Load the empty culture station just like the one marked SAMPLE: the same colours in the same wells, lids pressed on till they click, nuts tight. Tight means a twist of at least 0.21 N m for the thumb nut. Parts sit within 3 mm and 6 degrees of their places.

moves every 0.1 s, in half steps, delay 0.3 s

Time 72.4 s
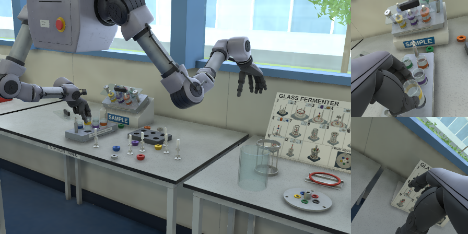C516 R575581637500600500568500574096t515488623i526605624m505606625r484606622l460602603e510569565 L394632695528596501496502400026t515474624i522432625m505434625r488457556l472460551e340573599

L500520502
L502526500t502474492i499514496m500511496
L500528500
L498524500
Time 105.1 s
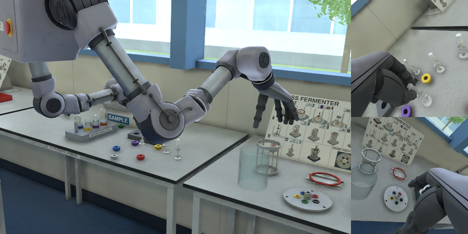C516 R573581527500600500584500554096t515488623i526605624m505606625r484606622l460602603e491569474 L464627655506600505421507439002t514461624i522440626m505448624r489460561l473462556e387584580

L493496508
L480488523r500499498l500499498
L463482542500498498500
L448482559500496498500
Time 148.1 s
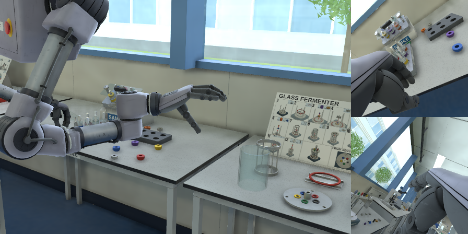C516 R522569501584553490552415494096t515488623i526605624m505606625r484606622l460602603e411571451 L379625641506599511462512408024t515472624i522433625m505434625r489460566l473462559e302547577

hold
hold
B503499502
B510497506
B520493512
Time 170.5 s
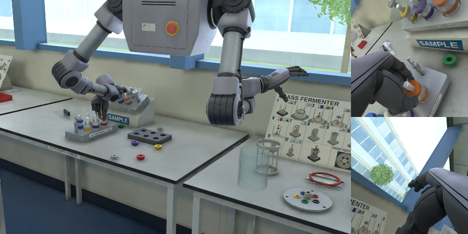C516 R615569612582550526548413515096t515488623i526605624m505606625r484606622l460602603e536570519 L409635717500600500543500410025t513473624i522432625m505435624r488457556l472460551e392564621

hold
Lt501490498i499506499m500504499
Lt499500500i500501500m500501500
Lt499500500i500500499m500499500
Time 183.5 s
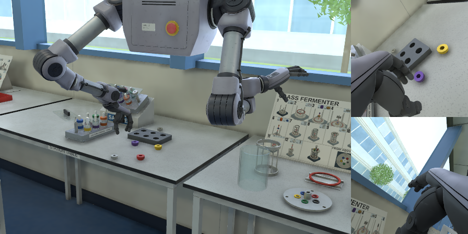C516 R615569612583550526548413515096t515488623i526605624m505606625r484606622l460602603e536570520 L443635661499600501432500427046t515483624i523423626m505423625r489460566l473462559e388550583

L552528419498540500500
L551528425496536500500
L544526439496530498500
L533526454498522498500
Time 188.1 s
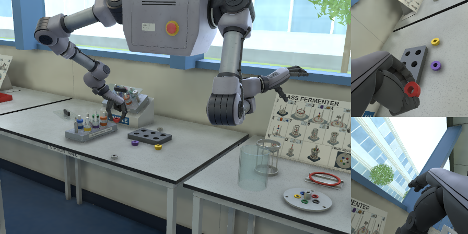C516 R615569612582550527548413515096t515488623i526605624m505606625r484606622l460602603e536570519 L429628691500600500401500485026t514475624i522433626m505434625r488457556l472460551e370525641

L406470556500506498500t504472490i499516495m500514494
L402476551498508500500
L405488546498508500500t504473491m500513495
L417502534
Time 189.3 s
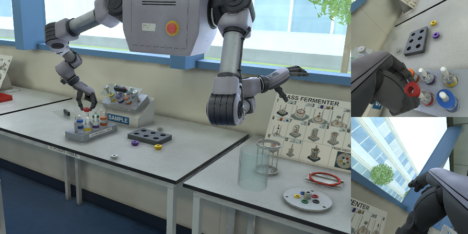C516 R615569612582550526548413515096t515488623i526605624m505606625r484606622l460602603e536570519 L389623714500600500400500494026t515475624i522433625m505434625r488457556l472460551e376529651

L508510501
L506516500
L502524502
L500532500
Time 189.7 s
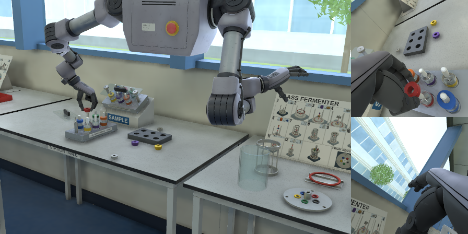C516 R615569612582550526548413515096t515488623i526605624m505606625r484606622l460602603e536570519 L390624714500600500400500494026t515475624i522433625m505434625r488457556l472460551e376530651

L502536500
L502534500
L500528502
L498522502
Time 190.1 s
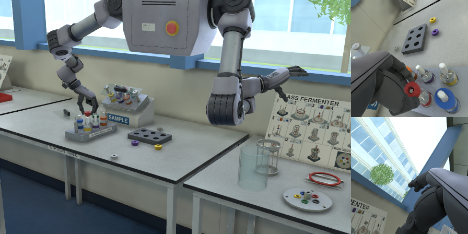C516 R615569612582550526548413515096t515488623i526605624m505606625r484606622l460602603e536570519 L391629714500600500400500494026t515475624i522433625m505434625r488457556l472460551e378536650

L500518500
L500516500
L500516500
L502518498t503471490i499516495m500513495
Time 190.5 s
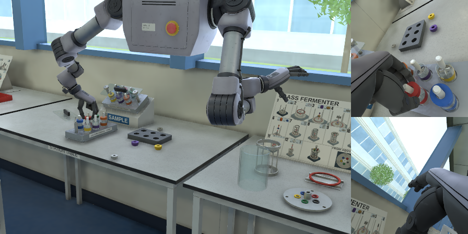C516 R615569612582550526548413515096t515488623i526605624m505606625r484606622l460602603e536570520 L391635714500600500400500494026t515475624i522433625m505434625r488457556l472460551e383543651

L502518496t503467487i498519494m500516493
L502518496t503465487i498520494
L502514496t504464486m500516494
L500508496t504463485
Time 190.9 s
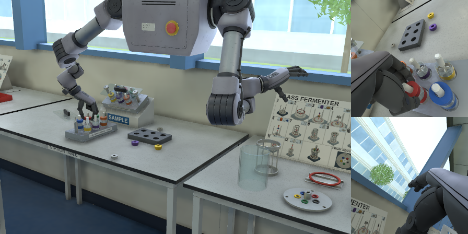C516 R615569612582550526548413515096t515488623i526605624m505606625r484606622l460602603e536570519 L390636715500600500400500495026t515475624i522433625m505435624r488457556l472460551e384545652

L500504496t504464486
L502498498t503466487i498519494
L502498498t503468488i499518494m500515494
Lt503470490i499517495m500514495
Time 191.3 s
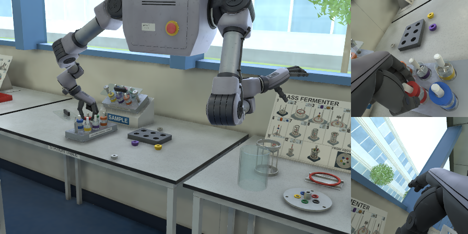C516 R615569612582550526548413515096t515488623i526605624m505606625r484606622l460602603e536570519 L390636714500600500400500495026t515475624i522434625m505435624r488457556l472460551e384545651

Lt503472490i499515495m500513495
Lt503473491m500512495
Lt502480495i499511497m500509497
Lt501493499i500504499m500503499
Lt500500499i500499500m500499500
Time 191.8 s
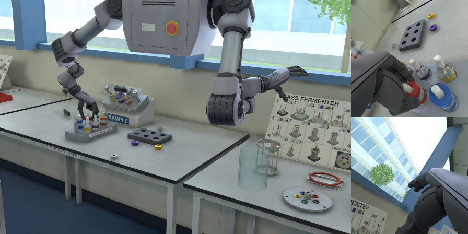C516 R615569612582550526548413515096t515488623i526605624m505606625r484606622l460602603e536570519 L391635714500600500400500494026t515475624i522434626m505435625r488457556l472460551e383544651

Lt500500499
Li500499500m500499500
Lt500500501i500499500m500499500
Lt500502500i500497500m500497500
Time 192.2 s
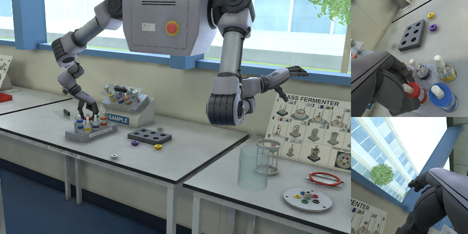C516 R615569612582550526548413515096t515488623i526605624m505606625r484606622l460602603e536570519 L391635714500600500400500494030t514477624i522432626m505433625r488457556l472460551e383544651

Lt500505500i501493500m500493500r500501503l500501502
Lt501507500i501492500m500490500r500503506l500501504
Lt501504500m500494500r500503507l500501505
Lr500502506l500501505
Lr500500504l500501504
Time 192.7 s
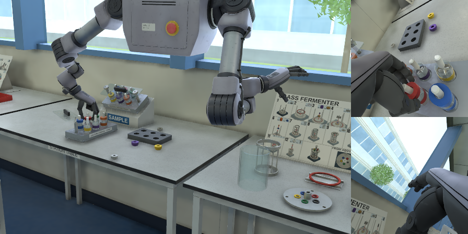C516 R615569612582550526548413515096t515488623i526605624m505606625r484606622l460602603e536570519 L391635714500600500400500494036t514480624i523429626m505429625r488457556l472460551e383544651

L500498500l500501503
L500486500r500500502
L502470498
L513450493500504500500t500499500
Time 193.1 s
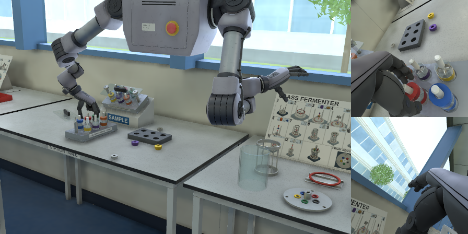C516 R615569612582550526548413515096t515488623i526605624m505606625r484606622l460602603e536570519 L391635714500600500400500494046t515484624i523423626m505423625r489460564l473462557e383544651

L529438484500508500500
L558446468500512500500
L581468453500516498500
L596492442498518498500
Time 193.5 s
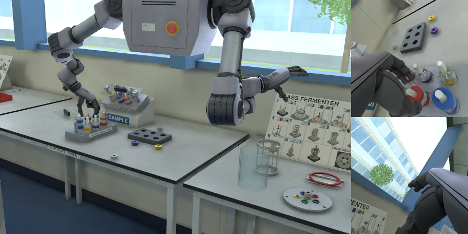C516 R615569612582550526548413515096t515488623i526605624m505606625r484606622l460602603e536570519 L392629714500600500400500495046t515484624i523423626m505423625r489460566l473462559e378537650

L594510442498518498500
L592522444498518498500
L588526450500518498500
L590528452500520498500
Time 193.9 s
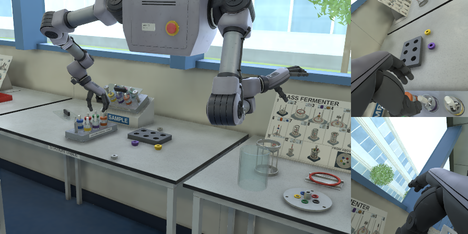C516 R615569612583550526548413515096t515488623i526605624m505606625r484606622l460602603e536570519 L407622705499600500400499506045t515483624i523423626m505423625r489460566l473462559e372519652

L592528450500520500500
L594528450500518500500
L592528450502518500500
L590528450502518500500
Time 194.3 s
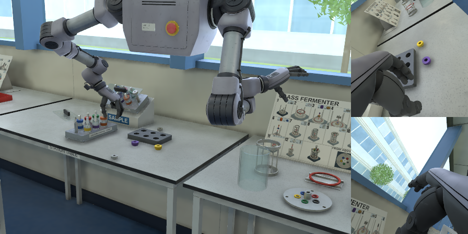C516 R615569612583550526548413515096t515488623i526605624m505606625r484606622l460602603e536570520 L426627694500600499402500520045t515483624i523423626m505423625r489460566l473462559e373532643

L592530448500518500500
L592530450500518500500
L592528452500518500500
L590528452500520500500
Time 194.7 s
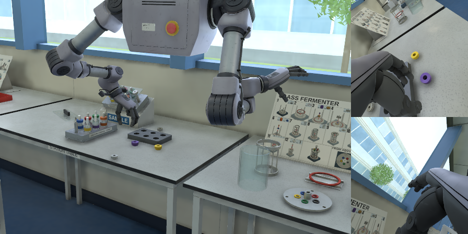C516 R615569612583550526548413515096t515488623i526605624m505606625r484606622l460602603e536570520 L446633683500600500406500533045t515483624i523423626m505423625r489460566l473462559e386557629

L588530452500520500500
L586532452500518500500
L577530455500514502500
L556526466500510502500
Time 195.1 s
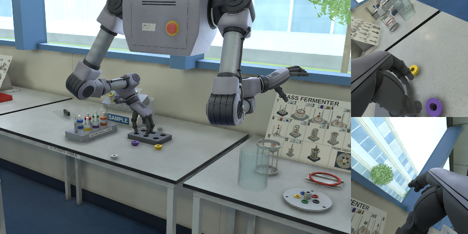C516 R615569612583550526547413515096t515488623i526605624m505606625r484606622l460602603e536570520 L465639673500600500411500546045t515483624i523423626m505423625r489460566l473462559e410576616

L535518480500508500500
L515510491
hold
hold
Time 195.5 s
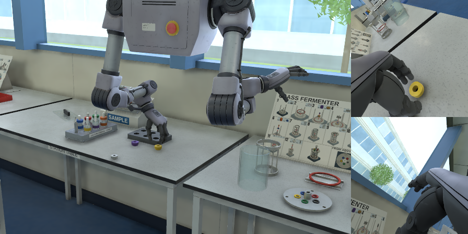C516 R615569612583550526547413515096t515488623i526605624m505606625r484606622l460602603e536570520 L481646664500600500417500555045t515483624i523423626m505423625r489460566l473462559e435584606

hold
hold
L500510500
L498518502
L498520502
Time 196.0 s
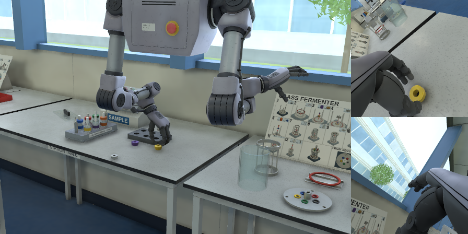C516 R615569612582550526548413515096t515488623i526605624m505606625r484606622l460602603e536570519 L483647662500600500418500557045t515483624i523423626m505423625r489460566l473462559e438584606

L498520502
L500516502
L500510502
hold
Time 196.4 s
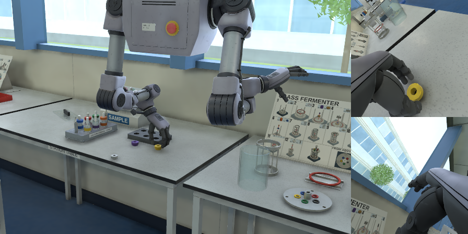C516 R615569612582550526548413515096t515488623i526605624m505606625r484606622l460602603e536570519 L482650663500600500418500557045t515483624i523423626m505423625r489460566l473462559e438584606

hold
hold
Lt500497500i500505500m500503500
Lt500493500i499508500m500507500
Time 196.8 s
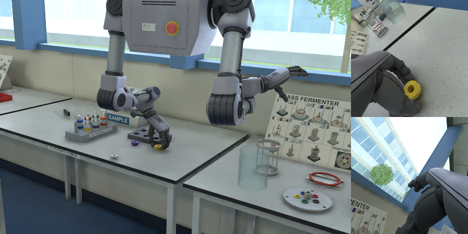C516 R615569612582550526548413515096t515488623i526605624m505606625r484606622l460602603e536570519 L482652663500600500418500557045t515483624i523423626m505423625r489460566l473462559e439584607

Lt500490500i499510499m500510500
Lt500489500m500510500
Lt500501500i500503500m500505500
Lt501493498i500505499m500503498r500500499
Lt502474491i499513496m500511495r500500497l500500498
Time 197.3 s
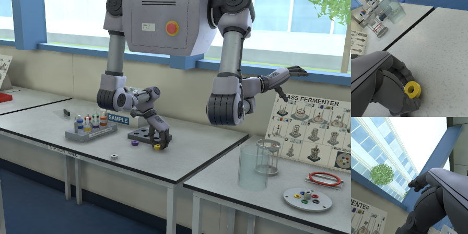C516 R615569612582550526548413515096t515488623i526605624m505606625r484606622l460602603e536570519 L482652663500600500418500557030t515476624i522431625m505431625r489460566l473462559e439584607

Lt505458482i498520493m500517492
L496496500t505456479i498523492m500520491r500500497l500500497
L492486503t506456479i498524491m500521490r500500497
L477476508500502502500i498525491r500500497l500500498
